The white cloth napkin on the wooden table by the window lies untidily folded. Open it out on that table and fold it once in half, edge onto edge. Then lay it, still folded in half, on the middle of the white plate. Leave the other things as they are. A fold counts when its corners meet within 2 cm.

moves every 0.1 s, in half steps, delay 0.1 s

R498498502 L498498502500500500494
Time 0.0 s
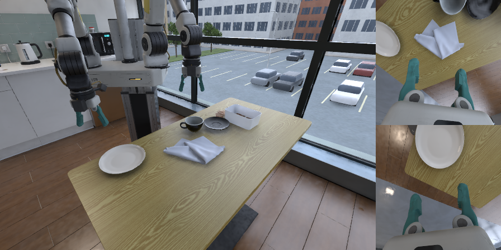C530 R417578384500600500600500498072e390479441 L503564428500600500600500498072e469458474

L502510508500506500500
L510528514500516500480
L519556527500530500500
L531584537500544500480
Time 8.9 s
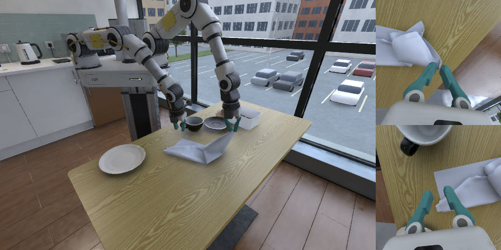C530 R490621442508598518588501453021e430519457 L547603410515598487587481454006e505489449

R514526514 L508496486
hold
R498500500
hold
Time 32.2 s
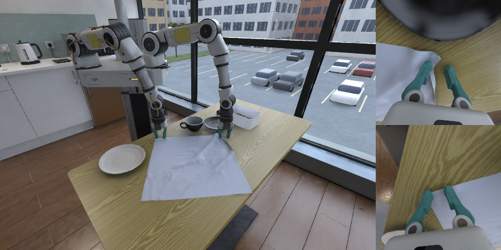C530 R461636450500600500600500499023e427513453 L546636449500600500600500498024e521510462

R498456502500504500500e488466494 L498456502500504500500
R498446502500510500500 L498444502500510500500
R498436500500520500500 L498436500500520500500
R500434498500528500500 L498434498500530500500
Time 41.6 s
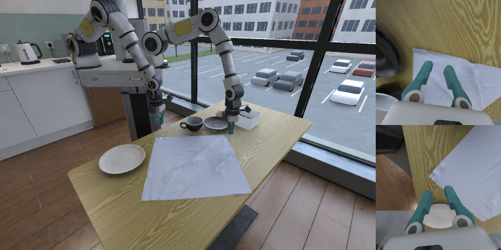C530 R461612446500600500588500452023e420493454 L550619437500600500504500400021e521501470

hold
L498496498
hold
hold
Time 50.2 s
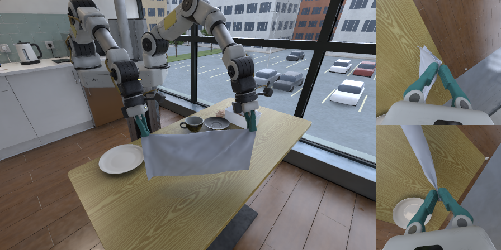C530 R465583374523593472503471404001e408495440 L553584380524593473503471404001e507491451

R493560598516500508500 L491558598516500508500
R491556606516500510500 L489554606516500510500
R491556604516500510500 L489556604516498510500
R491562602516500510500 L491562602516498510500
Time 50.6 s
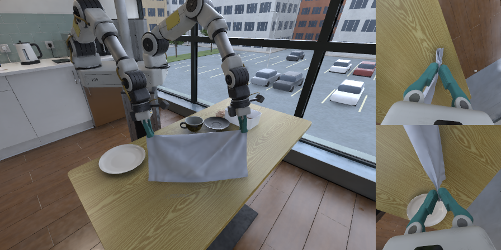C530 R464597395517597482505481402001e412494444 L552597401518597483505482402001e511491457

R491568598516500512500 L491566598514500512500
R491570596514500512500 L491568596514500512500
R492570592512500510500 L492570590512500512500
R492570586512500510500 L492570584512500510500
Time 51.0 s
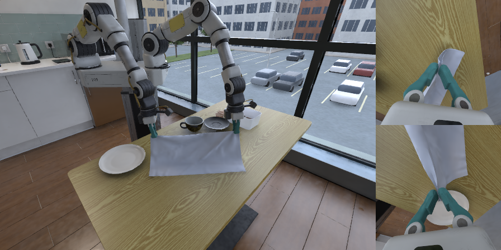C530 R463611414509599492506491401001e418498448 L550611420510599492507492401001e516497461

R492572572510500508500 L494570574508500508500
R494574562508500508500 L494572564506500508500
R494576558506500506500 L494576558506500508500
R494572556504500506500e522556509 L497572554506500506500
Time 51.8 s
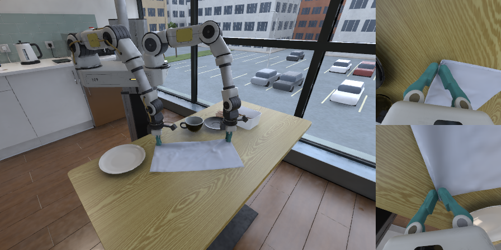C530 R461636434500600500507500400001e427515452 L549636440501600499507499400001e524514467

L498498504
R498498500
hold
R498494502 L498494500
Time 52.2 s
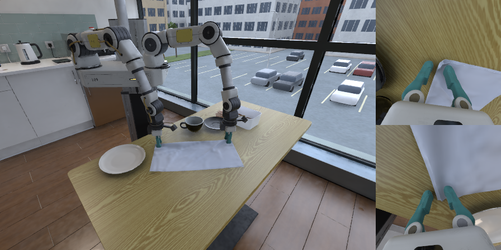C530 R461636434500600500507500400022e427516452 L549636440501600500507499400021e524514467

R498482502 L498482500
R498466502 L498464502
R498448504 L500446506
R496436506500500500506 L500436508500500500506
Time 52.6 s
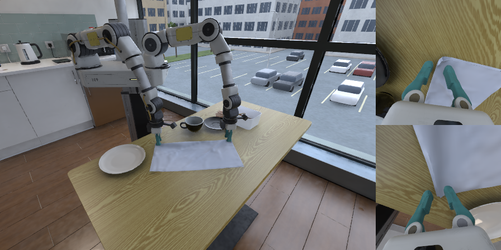C530 R461630434500600500507500400022e426510453 L549630440501600500507499400021e523509468

R494430510 L500430510
R492436514 L502434512
R494458510 L500458510
hold
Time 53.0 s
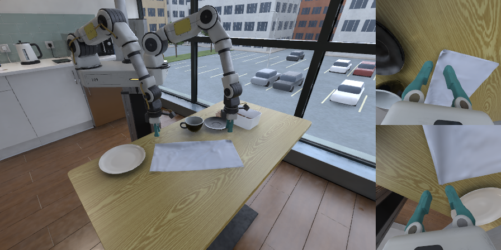C530 R460618436501600500507499400028e424499455 L550619442501600499507499400027e521499472

hold
hold
hold
hold
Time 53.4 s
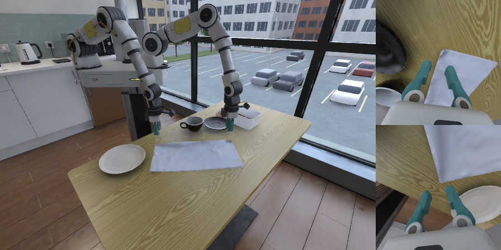C530 R460618436500600500507500400028e424499455 L550619442501600500507500400027e521499472

R500522502 L496520494500502502500
R502546500500502500500 L494544488
R502568500500504500500 L492566486502504502500
R502572498 L492570488
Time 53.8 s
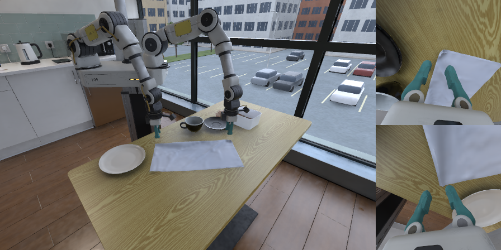C530 R461624436500600500506500400028e425503455 L549624441500600500506500400027e522503471

R498564500 L494562494
R496548500 L496546500
R498524502 L498524502
R498508502
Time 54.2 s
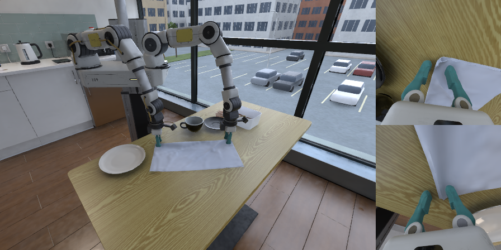C530 R461636435500600500505500400028e428515454 L548636439499600500505501400027e524515467

hold
hold
R498502502502502500490 L498502502500500500491
R498502498 L498502498
R498502494500500500481 L498500494500500500482
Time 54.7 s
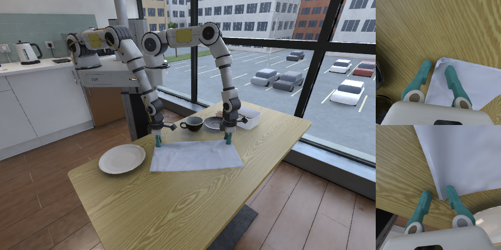C530 R461636435500600500505500400028e428515454 L548636439500600500505500400027e524515467

R498502490 L498500490
R498502490500500500473 L498500490500500500495
R498502490 L498500490
R498500492 L498500490
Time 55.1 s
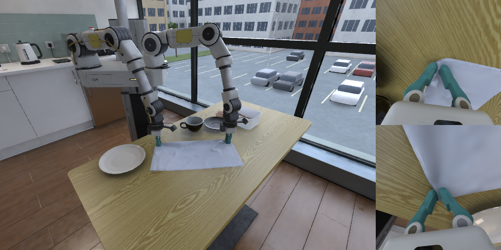C530 R461637433500600499505499400001e428516453 L549637437500600500505500400002e524516466

R498500496
R498502498 L498502498
hold
hold
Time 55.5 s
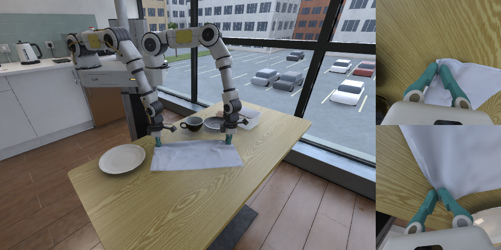C530 R461637432500600500505500400001e427517452 L549637436500600500505500400002e523516465

hold
hold
hold
L498498500
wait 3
L498498502500500500505
hold
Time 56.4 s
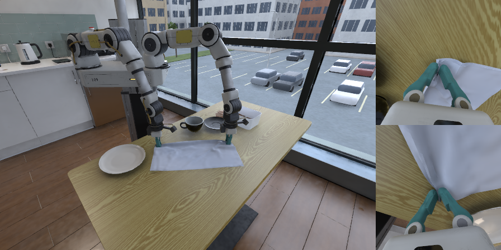C530 R461637432500600500505500400001e427517452 L549637436500600500505500400002e523516465

hold
L500500500500500500495
hold
hold
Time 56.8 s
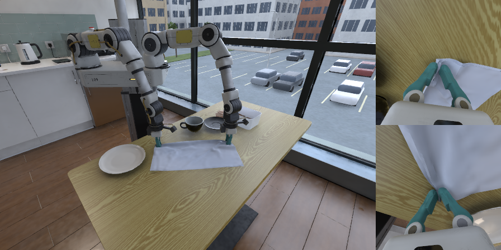C530 R461637432500600500505500400001e427517452 L549637436499600500505500400004e523516465

hold
hold
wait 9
R500478494500500498500 L496476494500500498500
R500450484498500496500 L496450486498500496500
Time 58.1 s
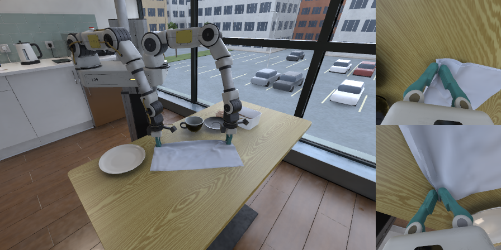C530 R461637432500600500505500400001e427517452 L549637436499600500505500400002e523516465

R499414472496498494500 L495414478496500492500
R495394464494496494500 L489394474496498492500
R487384452492492494500 L479384475494492492500
R480388439490488494500 L471388479494488494500
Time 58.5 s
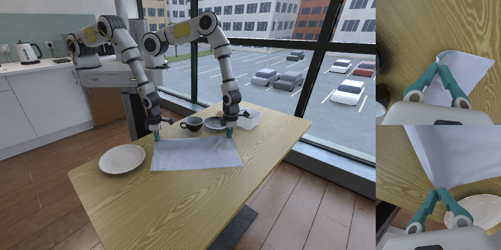C530 R461620426505600496506496400001e422499451 L547620431505600497506497400002e518498464

R474392431488484492500 L466392483494484496500
R472394429488482492500 L462394483494482498500
R470396425488480494500 L460396483494480498500
R468404423488480496500 L454404483494480498500
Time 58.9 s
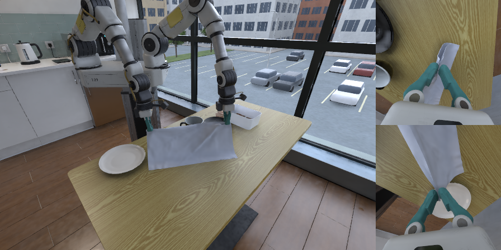C530 R456598412511599490517488402001e410485449 L541598427509599494517492402002e507480466

R464424409486476498500e445472476 L445424480494476500500
R459446397486474502500e451494465 L431446476496472504500
R455462385486470504500 L423462474498468508500
R453470383486470506500 L415470472498468508500
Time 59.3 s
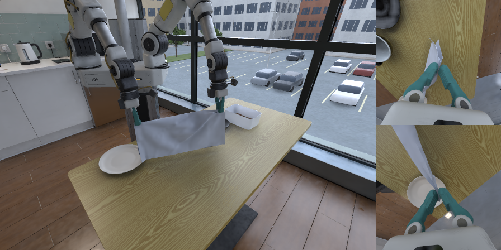C530 R449585393514598483533479408001e400482443 L529585423510599492533489406002e496470466

R449476387486470506500 L409478472498468508500
R443482392486472508500 L401484473500470508500
R433494404488474508500 L391494473504472510500
R422504412490478510500 L381504473506474510500
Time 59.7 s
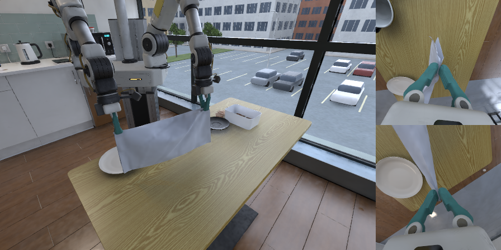C530 R439581371513597478552474418001e393488435 L511581417507600493553490416002e486466463

R416512418492478510500 L375512473508476508500
R418512424494480510500 L377514475508478508500
R430510436496484508500 L395512479506482508500
R447506455496488506500 L422508486504486506500
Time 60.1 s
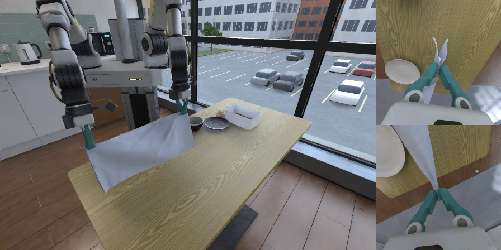C530 R423583354510596476565475428001e386496428 L487583412502600499566498425002e478466456

R473502477 L456504493
hold
R500498502498500502500
hold
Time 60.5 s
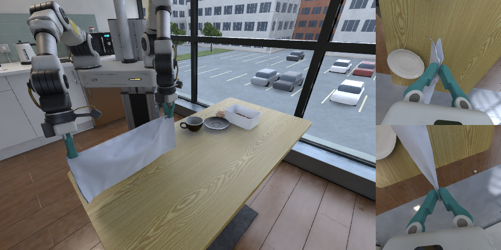C530 R418584350510596475568475431001e385498427 L480584410501600500569500428002e477467454

hold
R498500502
hold
hold
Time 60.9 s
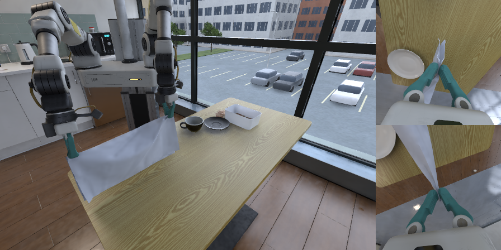C530 R418584350509596474568475431001e385498427 L480584410500600500569500428002e477467454

R500498502
hold
hold
hold
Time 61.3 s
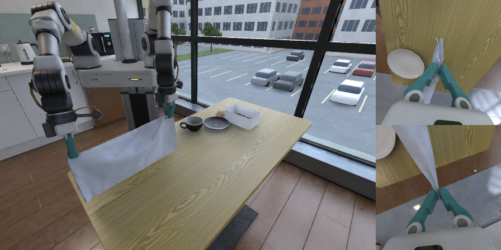C530 R418584349509596474568475431001e385498427 L480584410500600500569500428002e477467454

hold
R498498502
hold
hold
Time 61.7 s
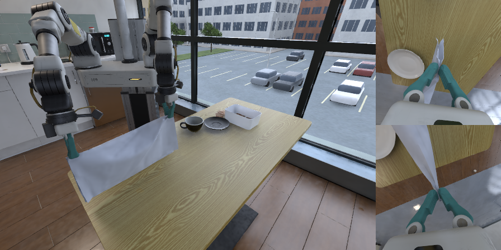C530 R418584349509596474568475431001e385498427 L480584410500600500569500428002e477467454

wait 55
R488510512502500500500 L490510510502500500500
R477524521506498502500 L479524519506498502500
R459536539508498504500 L461534539510498502500
R442542556512500504500 L447538555512500502500
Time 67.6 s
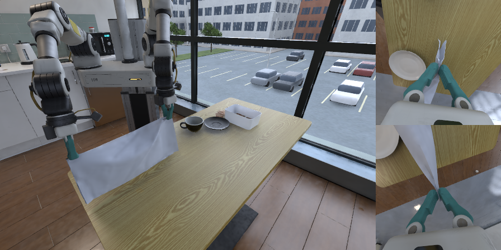C530 R414588353508597477569478431001e383497427 L476589414499600504570503429002e476469451

R430542570514500504500 L432538568514500500500
R428540574514500506500 L428538574514500498500
R428548572514500506500 L428546572512500498500
R432558570514500506500e468504495 L434556568510500496500
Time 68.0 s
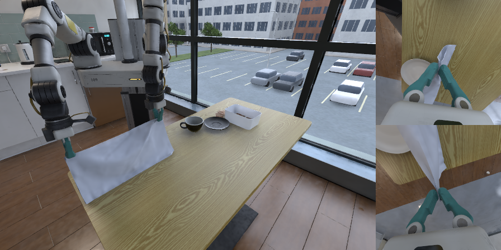C530 R400597367504599485570487429001e378493428 L463597427500599513570509429002e469471445

R436564566514500504500e468514491 L436562566508500494500
R438566564514500504500 L438564564506500494500
R442568560512500502500 L442566560
R449568555510500502500 L449566555500500498500
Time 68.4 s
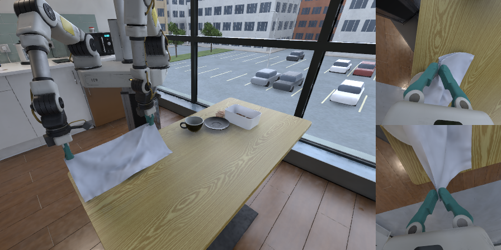C530 R388611379502600494570495429001e372496427 L451611439504598518570510430002e453481434

R459570545508500502500 L457568545494502500500
R465570535 L465570537490502500500
R471572531504500502500 L469572533486500502500
R473568531 L473568529486500502500
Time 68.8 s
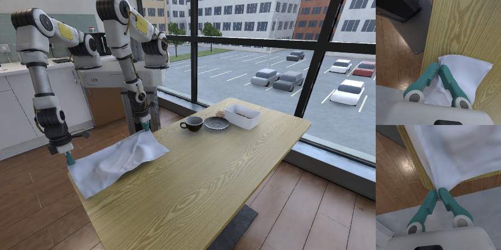C530 R381626387501600499570499428001e370505423 L443625447504599512570506429002e433497430

R477558527502500500500 L479556525488500502500
R483540520 L483540520492500502500
R492522510 L492522512
hold
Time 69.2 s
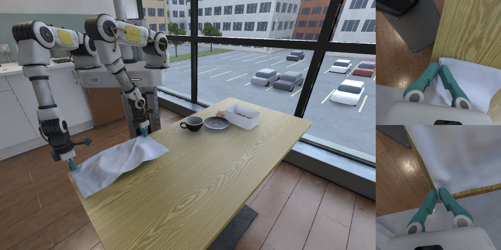C530 R377635391501600500570499428001e369511422 L440634451503600507570502428002e423508432

hold
hold
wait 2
R502496502
hold
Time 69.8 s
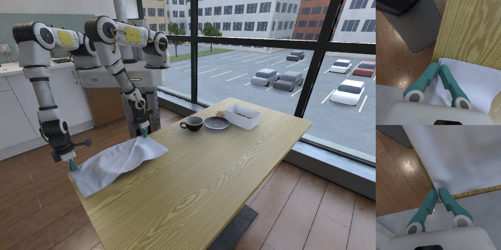C530 R377635391501600500570499428001e369511422 L440635451503600507570503429002e423508432

R502496502
L502500502
hold
hold
hold
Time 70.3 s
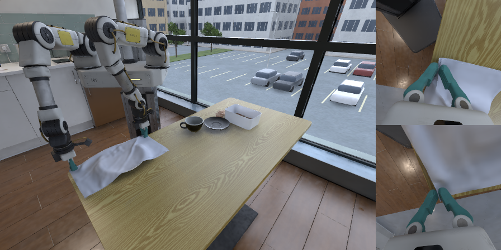C530 R377635391501600500570499428001e369511422 L440635451503600507570503429002e423508432

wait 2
R502498502500500502518 L500500500498500500518
R502496502 L502496500
R502478502 L502478500502502498500
R502458500500500500530 L502458502508502494527
R506438490 L508438500514498492500
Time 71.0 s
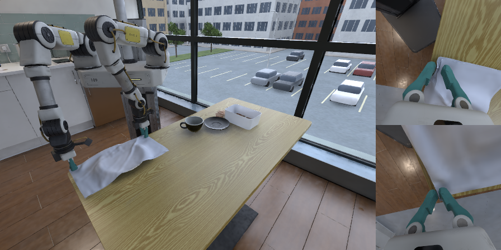C530 R378632391500600500570500428021e370508422 L440632451504600507569502428025e424503433

R511426478502498500524 L516426500520496493524
R517416460502494500500 L526416499526494493500
R523416451500492500526 L534416497528492493527
R523420449500492500500 L536420497528492493500
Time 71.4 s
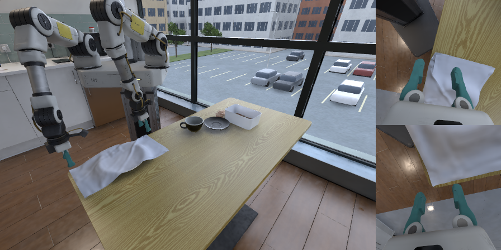C530 R380618385500600500572500430059e369498426 L443617451509597521572509431059e440487434

R521430455500492500500e494480508 L532430497526492493500
R511456472 L520456501
L508482502508498498500
L500498502
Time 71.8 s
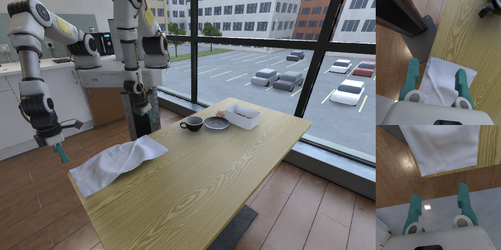C530 R383606377500600500574500433072e368495427 L448606450511593534575515436072e450479436

R500500500
hold
hold
hold
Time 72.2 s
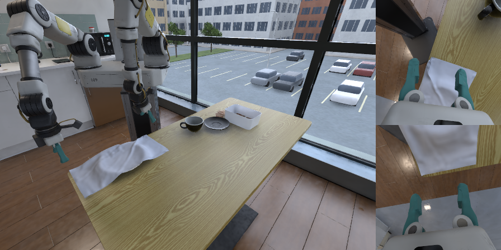C530 R383607377500600500574500433072e368495427 L448606450511593536575516436072e450480436

L500498502
hold
hold
hold
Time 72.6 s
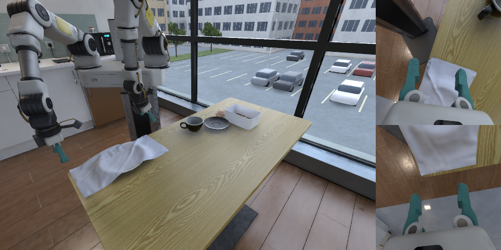C530 R383607377500600500574500433072e368495427 L448606450511593536575516436072e450480436

hold
hold
hold
hold
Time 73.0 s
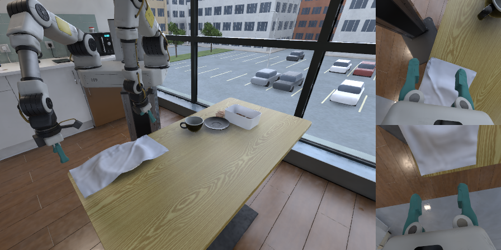C530 R383607377500600500574500433072e368495427 L448606450511593536575516436072e450480436

done
